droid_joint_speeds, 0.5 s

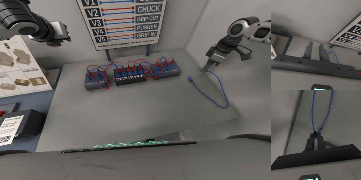R joints 99 67 -112 86 95 -76 -31, 461 -418 100, 1 1 -100, -75 66 0, 11. L joints 98 64 -97 114 47 -67 -109, 554 300 239, 75 13 -64, 17 -98 0, 23. Torso joints 425. Base. Head -3 57. Camera 110 -4 464, 54 -3 -84, -6 -100 0

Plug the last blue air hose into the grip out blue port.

[0.13, -0.28, -0.13, 0.13, -0.27, -0.27, -0.56, 1.00, 0.00, 0.00, 0.00, 0.00, 0.00, 0.00, 0.00, 0.79, -0.001, 0.000, 0.000, 0.000, 0.00, 0.00]
